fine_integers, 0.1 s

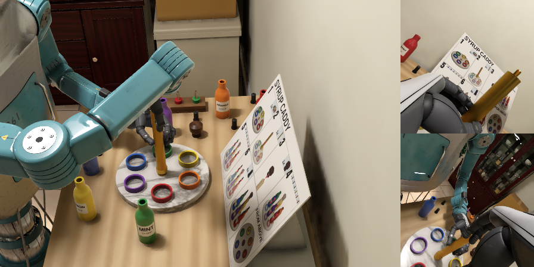R 446 31 278, 0 0 -100, -59 81 0, 52, tips 15 13 124, 21 80 125, 4 81 125. L 416 118 134, 48 -87 -5, -87 -48 0, 19, tips 16 -31 124, 21 -65 125, 5 -66 125. Base. Camera 789 -874 1026, -20 74 -64, 97 23 -4
44624,3066,27838,9664,-29861,18,5249,1502,1307,12437,2116,8025,12535,382,8087,12541,41577,11848,13378,16157,-9554,15401,1932,1603,-3096,12368,2126,-6484,12535,488,-6572,12510,0,0,0

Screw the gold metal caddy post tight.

43443,6203,27638,11086,-29364,21,5109,1485,1430,12437,2119,8032,12534,382,7987,12541,41584,11978,13342,16169,-9538,15388,475,1818,-4832,11778,2082,-5305,12113,419,-6104,12278,-20,-7,1
